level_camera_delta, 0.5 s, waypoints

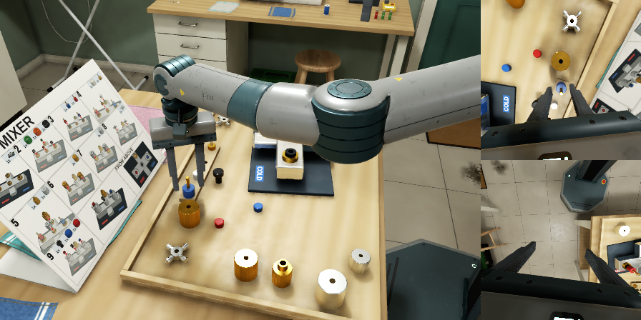R 379 423 1232, 0 100 0, -42 0 -91, 128. L -118 624 701, 0 100 0, -97 0 -24, 44. Base. Camera 687, 0 63 78, 100 0 0

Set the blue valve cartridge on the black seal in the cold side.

R500500500 L500521499500500500500 B500500500
